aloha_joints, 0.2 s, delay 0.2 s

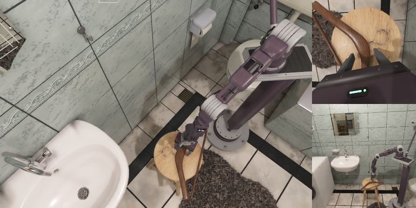R joints -37 109 3 58 42 3 -62, 436 241 495, 10 17 -98, 83 -55 -1, 70. Camera 559 467 1658, 1 -41 -91, -100 5 -3
[-0.649, 1.902, 0.046, 1.018, 0.726, 0.048, -1.078, 0.64]

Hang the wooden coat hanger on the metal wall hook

[-0.693, 2.017, -0.019, 0.842, 0.717, 0.117, -0.989, 0.64]
